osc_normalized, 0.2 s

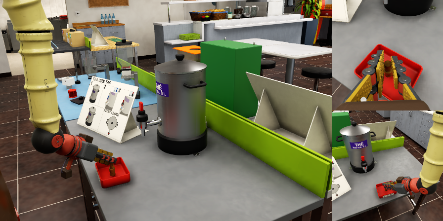R 538 163 74, 74 24 -63, 30 -95 0, 13. Base. Camera 125 -663 583, 59 72 -35, 76 -65 -4

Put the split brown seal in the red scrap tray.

[0.003, 0.001, -0.002, 0.000, 0.000, 0.000, 0.48, 0.000, 0.000, 0.000]
